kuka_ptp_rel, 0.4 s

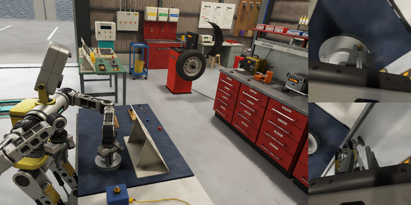R joints 110 87 -78 132 -66 113 -110, 263 -332 231, 0 0 -100, -35 -94 0, 29. L joints 84 -9 -87 70 82 -92 37, 415 -121 71, 0 0 -100, -66 -75 0, 12. Torso joints 399. Base. Camera 657 -1073 886, -2 91 -41, 100 5 6

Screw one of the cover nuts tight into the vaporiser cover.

L: PTP_REL {A1 0.94, A2 0.12, A3 -1.21, A4 0.05, A5 1.33, A6 1.01, A7 -27.29}
L: GRIP(9.4)
